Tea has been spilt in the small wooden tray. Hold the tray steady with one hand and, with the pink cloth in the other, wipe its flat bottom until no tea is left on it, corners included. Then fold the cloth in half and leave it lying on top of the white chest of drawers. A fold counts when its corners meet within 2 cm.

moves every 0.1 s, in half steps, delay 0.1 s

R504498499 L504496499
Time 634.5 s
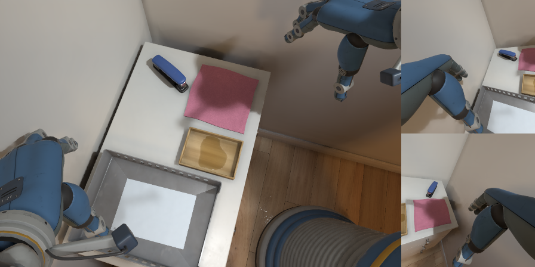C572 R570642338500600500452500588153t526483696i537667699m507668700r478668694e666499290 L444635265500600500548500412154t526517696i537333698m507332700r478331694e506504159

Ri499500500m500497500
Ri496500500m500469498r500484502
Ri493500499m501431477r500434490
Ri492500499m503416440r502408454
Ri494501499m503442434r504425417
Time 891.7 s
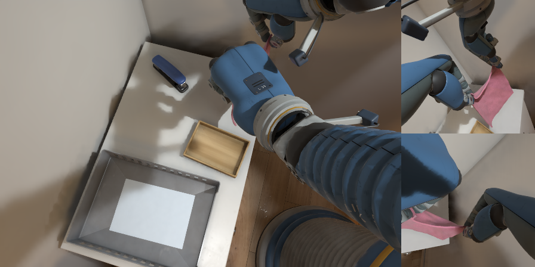C572 R544643356522597512436506577000t525563698i530589700m511572602r482569591e659547326 L522643321490596527544529415000t526442699i531417700m511428601r481431590e545495217

hold
hold
hold
R495518508501500502500 L495518508503500501500
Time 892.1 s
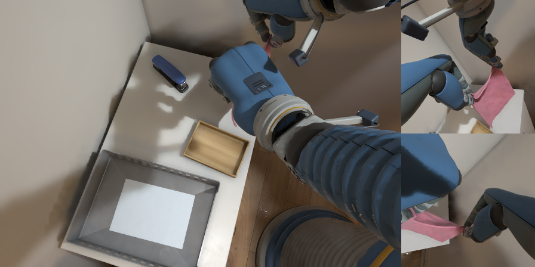C572 R544643356522597512436506577000t525563698i530589700m511572602r482569591e659547326 L522643321490596527544529415000t526442699i531417700m511428601r481431590e545495217

R488540518503500503500 L486540518
R480560527 L478562526503500503500
R478570526506498504500t502508498i501493498e472558505 L475568529505500502500
R479568523507498506500t502509497i502492497 L479570523505500502500
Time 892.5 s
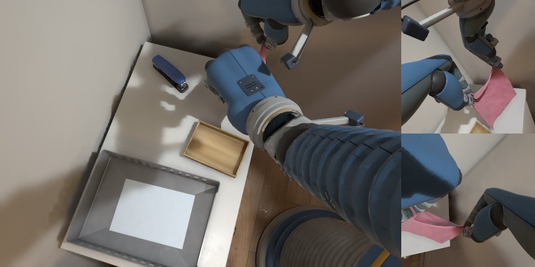C572 R541651360522597513436504577000t525563698i530589700m511572602r482569591e656552326 L519651324489595528543530415000t526442699i531417700m511428601r481431590e539502224

R482568515507498508500t502511497i502490497m500500499r500500499 L481568518508500503500
R482566514507498508500t502512496i502489496 L482566514
R478566515507496508500t502513496i502488496 L475566514508500503500
R472564517510496509500i502487496e469560497 L470564518508500503500
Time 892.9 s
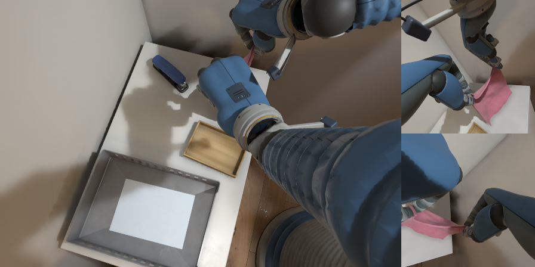C572 R537663363518597516435500576000t526563698i531589700m511572601r482569590e652559327 L515662328488594532543534416000t526442699i531417700m511428601r481431590e531512232

R469564521510496509500e466566496 L467566519508500503500
R466562522510498509500e467570493 L464562523508500505500
R466560522510498509500 L462560523508498505500
R464558523511496511500 L462556523508498505500
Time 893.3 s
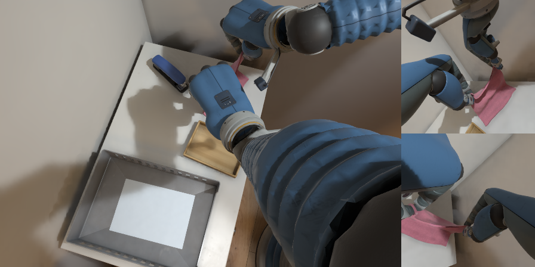C572 R532672367515597521434495575000t526563698i531588700m511572601r482569590e649565326 L510672331486593535542537417000t526442699i531417700m511428601r481431590e525522236

R465554520511496511500 L462552523508498505500
R473538515 L473536515
L486518508
L498502501503500501500
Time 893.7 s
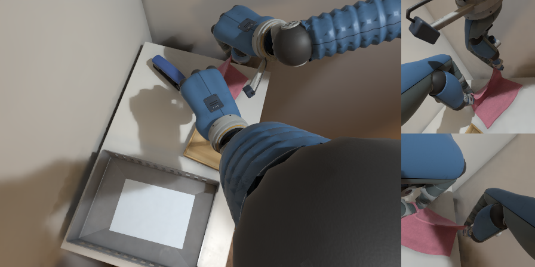C572 R526681371511596525433489574000t526563698i531588700m511572601r482569590e644573324 L503681335484591538542541419000t526442699i531417700m511428601r481431590e520533241

hold
Rt501510497i500491497
Rt501506498i500494498
hold
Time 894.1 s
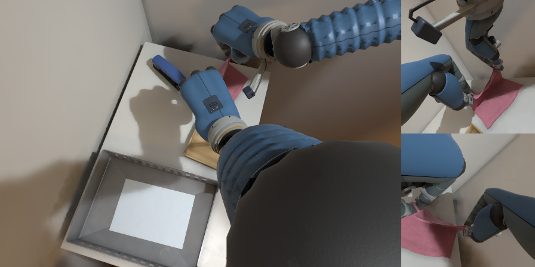C572 R526681371510596526433487573000t526563698i530588700m511572601r482569590e644574324 L503681335484591539542542419000t526442699i531417700m511428601r481431590e519534241

Ri501494498m500500501r500500501
R502498499 L500498500
hold
hold
L502496499
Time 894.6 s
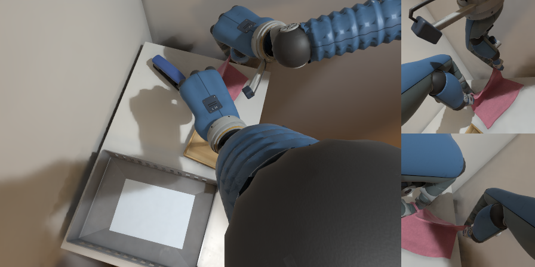C572 R525682371510596526433487573000t525563698i530589700m511572602r482569591e643574324 L503681336484591539542542419000t526442699i531417700m511428601r481431590e519534241

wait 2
R519508484506498504500 L515508488497500499500
R533520470510496509500e517510515 L525520475495500498500
R548530458511496511500t502507498e530510523 L538528466492500497500
R555532455511496511500t501509498i501492498 L544528464494500496500
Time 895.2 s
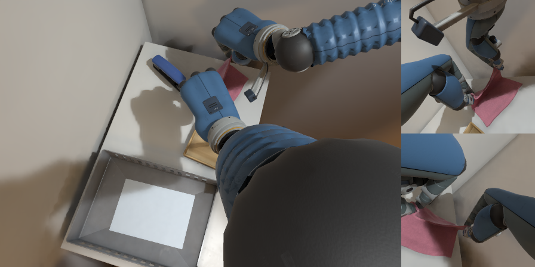C572 R527683369508596528433484572000t525563698i530589700m511572602r482569591e645573325 L504683334485591538542541419000t526442699i531417700m511428601r481431590e519534242

R557530454507498508500t502510497i502491497 L546526465495500498500
R555532459506498504500t502511497i502489497m500500499r500500499 L543528466495500498500
R540538470t502512496i502488496 L530534478495502498500
R524544484t502514496i502487495 L515538488
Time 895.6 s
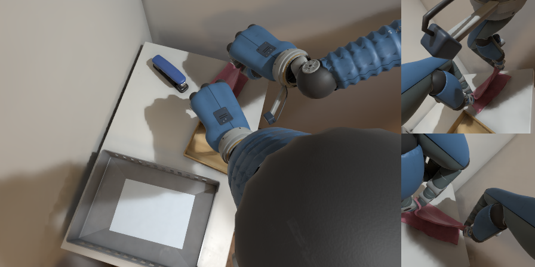C572 R535688362501594534433475570000t526563698i530589700m511572602r482569591e651573329 L511688328486593535543538418000t526442699i531417700m511428601r481431590e521536244

R507546495499500498500 L503542497
R498542501t502512496i502489496 L498536501
R498526501t501507498i501492498 L498524501
Rt501508497i501491497
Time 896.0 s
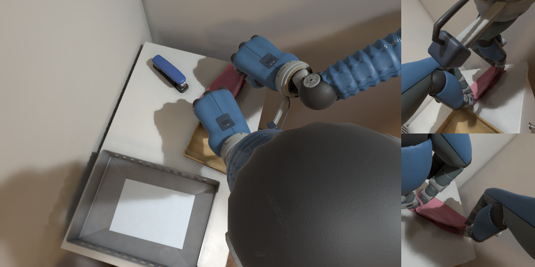C572 R537696361501594535432475569000t526564698i531589700m512572601r482569590e650578329 L512696327487593533543536417000t526442699i531417700m511428601r481431590e520543247

Rt501507498i500492497
Rt501506498i500493498
Rm500500501r500500501
Ri501493498
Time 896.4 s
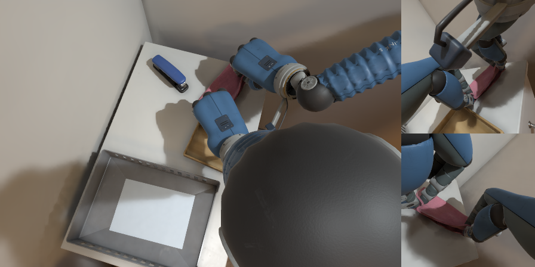C572 R537697361501594535432475569000t525563698i530589700m512572601r482569590e650579329 L512696327487593534543536417000t526442699i531417700m511428601r481431590e519543247

hold
R502496499 L503496501
R488478509497502499500 L489480511
R471458520497502497500e483502489 L472462522
R455442533494502496500t502507498i501493498e474494482 L455448533
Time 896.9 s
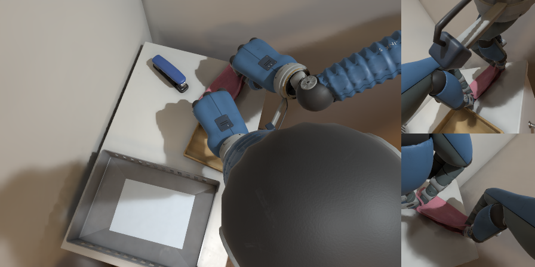C572 R536696361502594534432476570000t525563698i530589700m512572602r482569591e649578328 L511696328487593534543536417000t526442699i531417700m511428601r481431590e519542246

R448440537493502494500t502509498i502492498e468500478 L446444538
R445446541493502494500t502510497i502490497 L444450539503500501500
R447450540493502494500t502511497i502489497m500500499r500500499 L444456539
R460462529495502498500t502512496i502488496 L460468529503498503500
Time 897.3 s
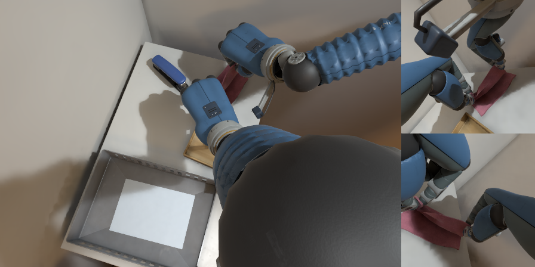C572 R528689367506595531433481571000t526563698i531589700m512572602r482569591e645576326 L504689333487593533542535417000t526442699i531417700m511428601r481431590e518537243

Rt502514496i502487496 L479480517
R509492495504498505500 L507492497506498504500
R534502478510496509500i501487495 L531500481508500505500
R547512467511496511500t501513496i501488496 L544510470511500506500
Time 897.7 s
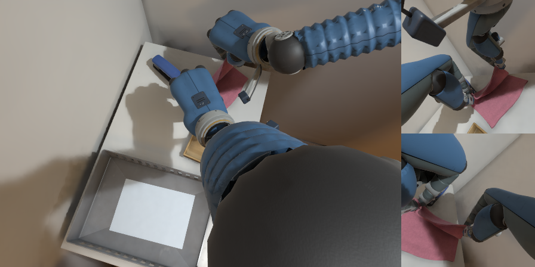C572 R524685370508596528433484572000t526563698i531588701m512572601r482569590e643575324 L499685337486593535543537418000t526442699i531417700m511428601r481431590e518536241

R552520463511496511500t502514495i502486495 L547518467514500508500e488548520
R546530465510498509500 L544528470514500508500
R542538469509498507500t502514496e517532515 L537536473514500508500
R532542477507498506500 L531540479510500505500
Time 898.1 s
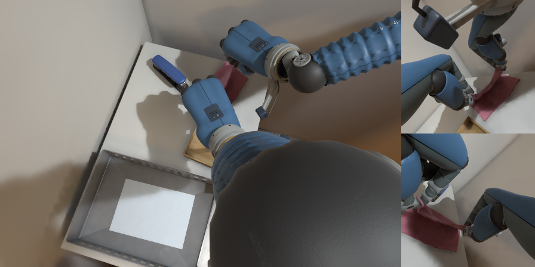C572 R531687365500594535433474569000t526563698i530588700m512572601r482569590e649574328 L505688332482589542541545421000t526442699i531417700m511428601r481431590e517543244

R526544484505498502500 L522538485508500503500
R516540492 L514536492
R509538495t502512496i502487496 L507532497503500501500
R504524499t501508497i501491497 L502522499
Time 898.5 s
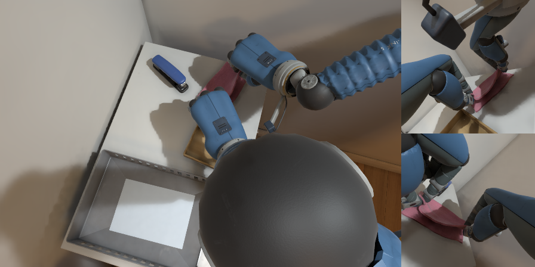C572 R534695362498592538432470567000t526564698i530589700m512572601r482569590e649579329 L508694330480587546540550423000t526442699i531417700m511428601r481431590e516551248

R502512499t501506498i500493498
Ri501493498m500500501
Rr500500501
hold
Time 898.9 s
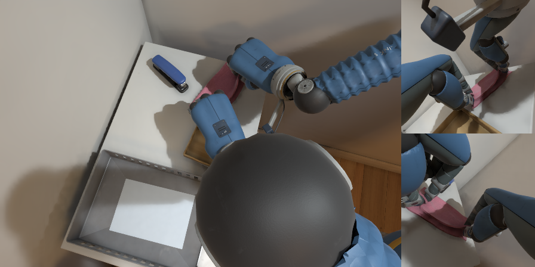C572 R534697362498592538432471567000t525563698i530589701m512572602r482569590e649580328 L508697330480587546540550423000t526442699i531417700m511428601r481431590e516553248

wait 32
R502494499 L503494501
R501492502t501504499i500497499m499500503r500498503 L501490502t501488496i501509497m500501504r500501502
Rt501496499i499503499m499499505r500497510 L501488504t501497498i499492501m500502511r500503509
R502492499t501490500i499508500m500499509r500497512 L503488501t500504499i498488500m500500513r500502510
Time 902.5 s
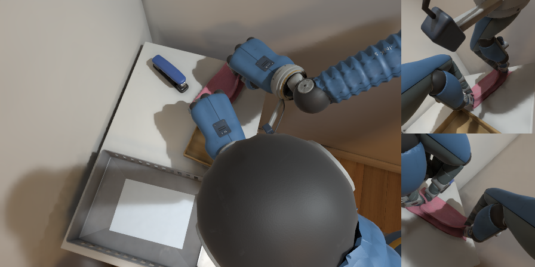C572 R534697362498592538432471567000t525562698i530589701m511572604r482567593e649580328 L508696331480587546540550423000t526442698i530416700m511429604r482432592e516552248

R510490494t501489500i499510500m500498513r500498511 L508488493t501506500i498484501m500500510r500501509
R522486489497502499500i499507500m500499510 L517484483497500499500i499491499m499500508r500501508
R532478483495502498500t500497500m500499506 L524476473495500498500i500498499m499500504
R539466478493502494500m500500503 L530464467492500497500m500500503r500501503
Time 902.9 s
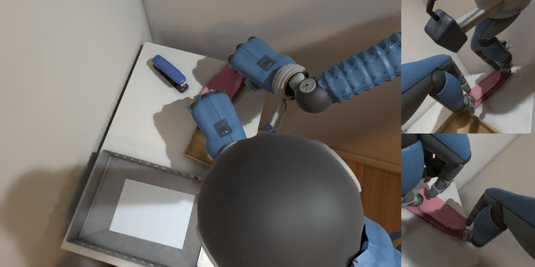C572 R535696362499593538432471568006t526552698i529598700m511570618r482564606e649579329 L509695329481587545540549423005t527447698i529402700m511430618r482435605e516551248

R540444476490502491500 L531446458492500495500
R542422475487504488500e524438506 L531424452490498495500
R540394476483506485500e527422502 L524400446487496494500
R537376475483506483500i500499500e529412497 L522380442484494493500
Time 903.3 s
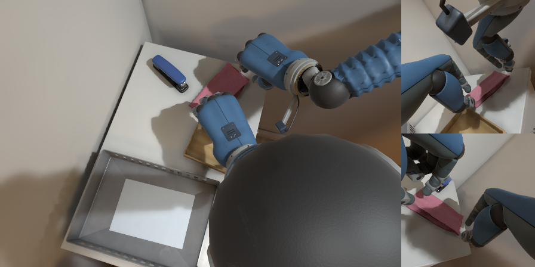C572 R542688358503594533432477570007t526551698i529599700m511570620r482564606e654571330 L513686322483589541542545421006t527448698i529403700m511430620r482435607e517541244

R537366475482506481500e528412494 L518370441484494491500
R533370474481506484500e526418490 L517372444484494491500
R525404482486504486500e516448492 L512406459
R513446490
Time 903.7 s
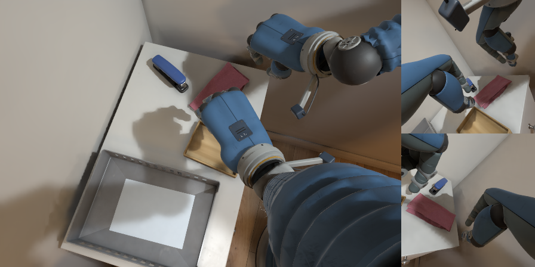C572 R548667353511597524433490574006t526551698i529598700m511570620r482564606e660556330 L516667313485593533546536419006t527448698i529403700m511430620r482435607e524518231

hold
hold
hold
L504494499
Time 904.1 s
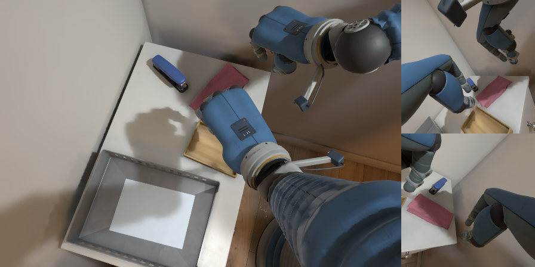C572 R548664353515597521434494575006t526551698i529598700m511570620r482564606e661552329 L516663311486594531547534419006t527448698i529403700m511430620r482435607e527511226

L505492496500500500500
R506494498
R506494498 L504496499
R506494498
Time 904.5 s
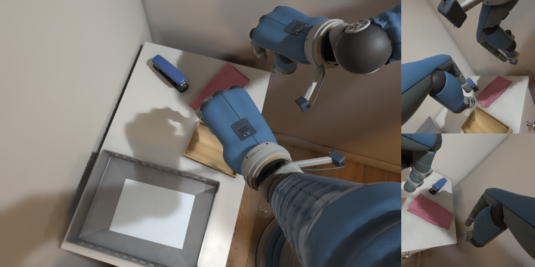C572 R549663352514597521434494574006t526551698i529598700m511570620r482564606e661551329 L517663310486594531547534419006t527448698i529403700m511430620r482435607e527510226

hold
hold
hold
hold
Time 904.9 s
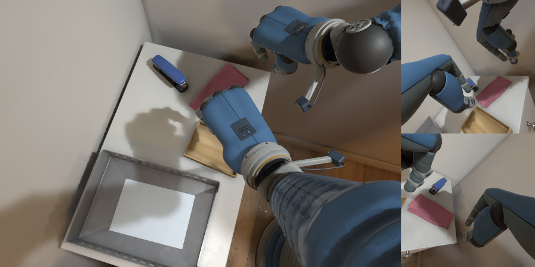C572 R549663352514597521434494574006t526551698i529598700m511570620r482564606e661551329 L517663311486594531547534419006t527448698i529403700m511430620r482435607e527510226

hold
hold
hold
hold
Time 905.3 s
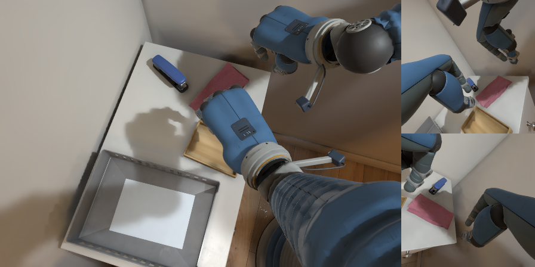C572 R549663352514597521434494575006t526551698i529598700m511570620r482564606e661551329 L517663311486594531547534419006t527448698i529403700m511430620r482435607e527510226

done
